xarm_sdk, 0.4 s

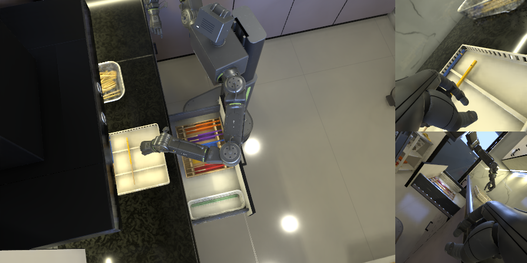R 203 -391 217, 9 33 -94, 25 91 34, 1, tips 19 27 105, 18 52 106, 4 29 64, -7 28 54, -17 30 50. L 534 227 275, -1 -1 -100, -86 51 0, 1, tips 19 -27 105, 18 -52 106, 5 -29 64, -8 -28 55, -17 -30 49. Base. Camera 508 748 1847, -14 -30 -94, -90 44 -1
right.set_servo_cartesian([202.8, -391.4, 217.5, 159.9, 0.1, 164.7])
right.set_gripper_position(12)
right.move_thumb(19.2, 26.7, 104.5)
right.move_index(17.8, 52.1, 105.5)
right.move_middle(4.4, 28.7, 64.5)
right.move_ring(-7.4, 28.0, 54.4)
right.move_little(-16.8, 29.6, 49.5)
left.set_servo_cartesian([533.6, 226.6, 274.9, 179.8, -0.9, -120.9])
left.set_gripper_position(13)
left.move_thumb(19.1, -26.8, 104.9)
left.move_index(17.6, -52.4, 105.5)
left.move_middle(4.5, -28.9, 64.2)
left.move_ring(-7.6, -28.0, 55.0)
left.move_little(-17.0, -29.7, 49.4)
base.move(0.0, 0.0, 0.0)

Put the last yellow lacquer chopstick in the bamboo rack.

right.set_servo_cartesian([202.8, -391.8, 217.3, 159.8, 0.1, 164.7])
right.set_gripper_position(10)
right.move_thumb(19.1, 26.9, 104.5)
right.move_index(17.6, 52.5, 105.5)
right.move_middle(4.4, 28.7, 64.4)
right.move_ring(-7.5, 28.2, 54.9)
right.move_little(-16.3, 29.4, 49.8)
left.set_servo_cartesian([624.7, 206.0, 259.1, 178.1, -0.2, -103.4])
left.set_gripper_position(11)
left.move_thumb(19.0, -26.9, 104.9)
left.move_index(17.6, -52.2, 105.5)
left.move_middle(4.5, -28.8, 64.1)
left.move_ring(-8.3, -28.4, 55.2)
left.move_little(-16.6, -29.8, 49.3)
base.move(-0.1, -0.1, 0.0)
